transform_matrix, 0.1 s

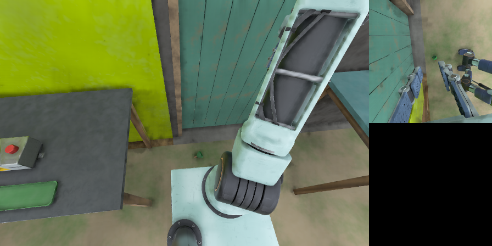R 486 -295 1023, 0 0 -100, -98 -22 0, 40. Base. Head -5 60. Camera -14 130 1467, 49 -4 -87, -8 -100 0
matrix: 0.221 -0.975 -0.001 0.486 -0.975 -0.221 -0.003 -0.295 0.003 0.001 -1.000 1.023; gripper: 0.040
base: 0.000 0.000 0.000
head: -0.079 1.052

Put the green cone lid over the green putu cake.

matrix: 0.221 -0.975 -0.001 0.486 -0.975 -0.221 -0.003 -0.295 0.002 0.001 -1.000 1.002
head: -0.080 1.052
